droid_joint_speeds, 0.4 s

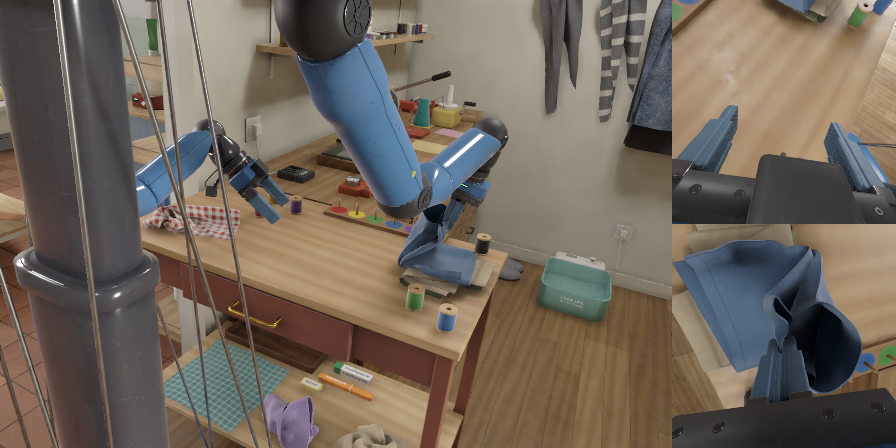R joints 14 33 73 14 -109 -9, 609 -290 945, 0 23 -97, 0 97 23, 4. L joints 0 -9 119 41 -89 -61, 430 69 950, 27 -66 -70, -93 -37 -1, 94. Torso joints 732. Base. Camera -492 -530 1419, 82 40 -42, 46 -88 7

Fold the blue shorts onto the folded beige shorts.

[0.28, 0.13, -0.50, 0.38, 0.17, -0.28, 1.00, 0.01, 0.00, 0.00, 0.00, 0.00, 0.00, 0.00, 0.000, 0.000, 0.000, 0.000]
